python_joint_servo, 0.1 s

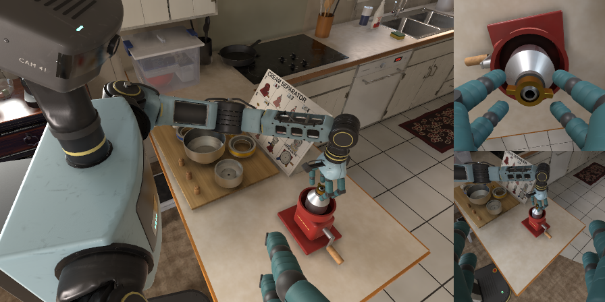R joints 25 86 40 108 -39 97 -106, 309 -298 660, 40 75 -53, 89 -45 4, 112, tips 19 -66 131, 19 66 131, -19 66 131, -19 -66 131. L joints 67 9 -56 56 54 -100 -51, 589 97 218, 0 0 -100, -4 100 0, 44, tips 19 30 131, 19 -30 131, -19 -30 131, -19 30 131. Torso joints 899. Base. Camera 198 -347 864, 15 71 -69, 98 -21 0
right.servo_j([0.438, 1.494, 0.691, 1.877, -0.689, 1.686, -1.857])
right.gripper.move(0.112)
right.move_thumb(0.019, -0.066, 0.131)
right.move_index(0.019, 0.066, 0.131)
right.move_middle(-0.019, 0.066, 0.131)
right.move_ring(-0.019, -0.066, 0.131)
left.servo_j([1.167, 0.164, -0.970, 0.974, 0.936, -1.738, -0.896])
left.gripper.move(0.044)
left.move_thumb(0.019, 0.030, 0.131)
left.move_index(0.019, -0.030, 0.131)
left.move_middle(-0.019, -0.030, 0.131)
left.move_ring(-0.019, 0.030, 0.131)
torso.move(0.899)
base.move(0.000, 0.000, 0.000)

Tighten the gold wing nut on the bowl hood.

right.servo_j([0.438, 1.498, 0.690, 1.875, -0.687, 1.685, -1.858])
left.servo_j([1.144, 0.146, -0.914, 0.971, 0.879, -1.761, -0.285])
left.move_ring(-0.019, 0.031, 0.131)
